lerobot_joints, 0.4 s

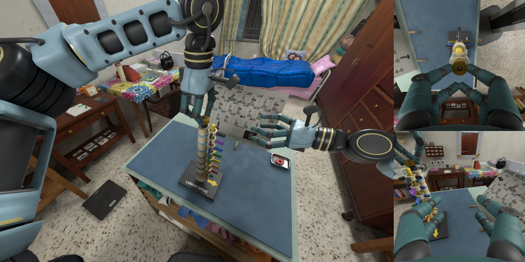R joints 56 88 -56 128 137 -24 40, 475 -161 301, 52 81 -27, 84 -54 0, 62, tips 19 -39 131, 19 39 131, -19 39 131, -19 -39 131. L joints 119 19 -87 84 -63 104 -134, 435 37 361, -1 0 -100, -92 39 1, 21, tips 19 19 131, 19 -18 131, -19 -6 127, -19 5 127. Torso joints 707. Base. Camera 136 8 583, 73 8 -68, 11 -99 0
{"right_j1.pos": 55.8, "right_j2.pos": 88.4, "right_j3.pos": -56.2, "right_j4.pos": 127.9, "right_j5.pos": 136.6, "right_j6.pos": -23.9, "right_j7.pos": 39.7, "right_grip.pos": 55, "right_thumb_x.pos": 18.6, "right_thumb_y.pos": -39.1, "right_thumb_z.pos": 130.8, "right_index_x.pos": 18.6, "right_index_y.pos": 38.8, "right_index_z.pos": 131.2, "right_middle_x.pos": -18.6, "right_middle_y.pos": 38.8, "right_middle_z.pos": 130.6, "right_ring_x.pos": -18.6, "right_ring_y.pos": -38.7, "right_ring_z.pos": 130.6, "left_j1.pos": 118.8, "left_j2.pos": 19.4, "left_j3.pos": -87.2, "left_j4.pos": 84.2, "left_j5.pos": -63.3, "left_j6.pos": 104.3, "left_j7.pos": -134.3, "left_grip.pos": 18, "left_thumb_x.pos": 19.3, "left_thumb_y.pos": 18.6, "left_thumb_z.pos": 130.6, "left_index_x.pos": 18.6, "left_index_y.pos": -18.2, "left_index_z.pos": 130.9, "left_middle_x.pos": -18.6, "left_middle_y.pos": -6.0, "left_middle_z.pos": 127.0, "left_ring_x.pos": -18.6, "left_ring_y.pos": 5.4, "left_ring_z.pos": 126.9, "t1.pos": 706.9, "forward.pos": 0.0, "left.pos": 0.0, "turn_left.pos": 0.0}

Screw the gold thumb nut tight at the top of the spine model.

{"right_j1.pos": 55.7, "right_j2.pos": 88.4, "right_j3.pos": -56.2, "right_j4.pos": 127.9, "right_j5.pos": 136.6, "right_j6.pos": -23.9, "right_j7.pos": 39.7, "right_grip.pos": 56, "right_thumb_x.pos": 18.6, "right_thumb_y.pos": -39.3, "right_thumb_z.pos": 130.8, "right_index_x.pos": 18.6, "right_index_y.pos": 39.1, "right_index_z.pos": 131.2, "right_middle_x.pos": -18.6, "right_middle_y.pos": 38.5, "right_middle_z.pos": 130.6, "right_ring_x.pos": -18.6, "right_ring_y.pos": -38.2, "right_ring_z.pos": 130.8, "left_j1.pos": 117.1, "left_j2.pos": 18.1, "left_j3.pos": -85.4, "left_j4.pos": 82.3, "left_j5.pos": -65.3, "left_j6.pos": 105.6, "left_j7.pos": -155.2, "left_grip.pos": 41, "left_thumb_x.pos": 18.8, "left_thumb_y.pos": 33.3, "left_thumb_z.pos": 130.7, "left_index_x.pos": 18.6, "left_index_y.pos": -31.7, "left_index_z.pos": 131.0, "left_middle_x.pos": -18.6, "left_middle_y.pos": -25.9, "left_middle_z.pos": 130.2, "left_ring_x.pos": -18.6, "left_ring_y.pos": 25.8, "left_ring_z.pos": 130.0, "t1.pos": 707.1, "forward.pos": 0.0, "left.pos": -0.1, "turn_left.pos": 0.0}
